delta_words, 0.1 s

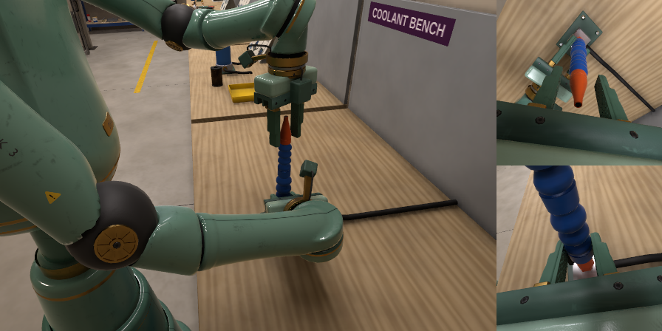R 62 434 536, -15 42 90, 99 0 16, 31. L 62 282 539, 1 100 -1, 78 0 63, 45. Base. Camera 1388, -2 54 84, 100 3 0

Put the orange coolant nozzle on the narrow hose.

R left 1 down 3 tipaway 0 close 10 L right 1 tipaway 0 B500500500
